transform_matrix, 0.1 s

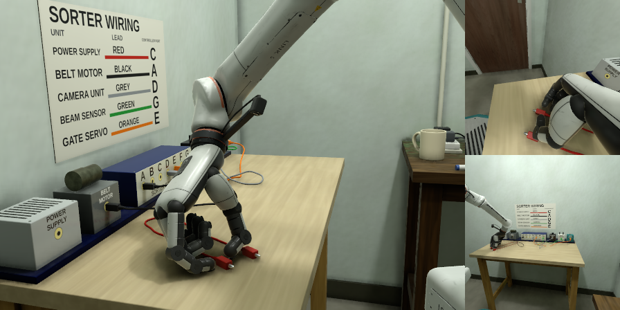R 473 -172 1, -35 29 -89, 82 55 -14, 10, tips 24 44 154, 25 89 156, 9 62 105, -14 57 94, -31 56 85. Base. Camera 512 452 303, -9 -97 -20, -99 10 -3
matrix: -0.451 0.823 -0.345 0.473 0.781 0.552 0.294 -0.172 0.432 -0.137 -0.891 0.001; gripper: 0.010; thumb: 0.024 0.044 0.154; index: 0.025 0.089 0.156; middle: 0.009 0.062 0.105; ring: -0.014 0.057 0.094; little: -0.031 0.056 0.085
base: 0.000 0.000 0.000

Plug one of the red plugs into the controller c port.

matrix: -0.451 0.823 -0.345 0.472 0.782 0.551 0.292 -0.172 0.431 -0.138 -0.892 -0.001; gripper: 0.005; thumb: 0.024 0.048 0.154; index: 0.025 0.084 0.156; ring: -0.014 0.058 0.093; little: -0.030 0.056 0.085
